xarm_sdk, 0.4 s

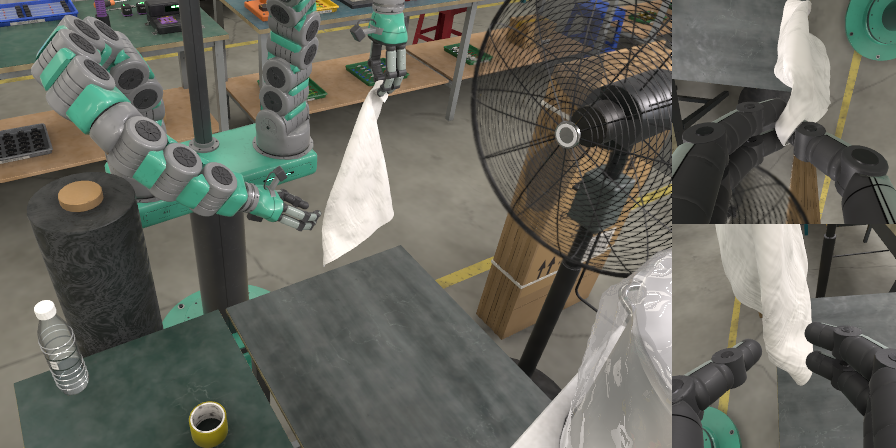R 541 -2 231, 8 86 -50, 100 -9 0, 31, tips 0 -25 146, 12 23 146, -12 23 146. L 541 171 486, 11 -2 -99, -99 3 -11, 0, tips 0 5 146, 12 -6 148, -12 -4 147. Camera 1355 -520 989, -62 46 -63, 55 83 6
right.set_servo_cartesian([540.7, -1.9, 230.8, -179.9, -60.1, 84.7])
right.set_gripper_position(206)
right.move_thumb(0.0, -24.7, 145.7)
right.move_index(11.5, 22.6, 146.5)
right.move_middle(-11.5, 23.3, 146.4)
left.set_servo_cartesian([541.2, 171.1, 486.1, -173.8, -0.6, -92.0])
left.set_gripper_position(0)
left.move_thumb(0.0, 4.9, 146.0)
left.move_index(11.5, -5.6, 148.1)
left.move_middle(-11.5, -4.2, 146.6)

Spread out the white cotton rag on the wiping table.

right.set_servo_cartesian([540.3, -4.7, 231.8, -179.9, -60.1, 84.7])
right.set_gripper_position(217)
right.move_thumb(0.0, -24.8, 145.5)
right.move_index(11.5, 24.2, 146.2)
right.move_middle(-11.5, 24.3, 146.5)
left.move_thumb(0.0, -11.6, 137.6)
left.move_index(11.5, 8.6, 141.1)
left.move_middle(-11.5, 8.9, 140.2)
